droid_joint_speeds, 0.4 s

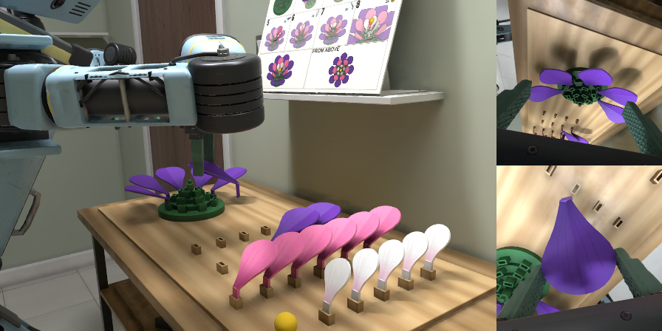R joints 117 52 -79 127 97 -98 -64, 398 -206 167, -3 2 -100, -65 -76 0, 82. L joints 106 64 -58 127 108 -85 -21, 401 203 225, 2 -44 -90, 100 8 -2, 110. Torso joints 379. Base. Camera 3 -1014 351, 52 83 -21, 84 -53 -4

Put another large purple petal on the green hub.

[0.00, -0.44, -0.01, 0.04, 0.02, -0.07, -1.43, 0.34, -0.01, 0.00, 0.00, 0.00, 0.00, 0.00, 0.00, 0.00, 0.002, 0.000, 0.000, 0.000]
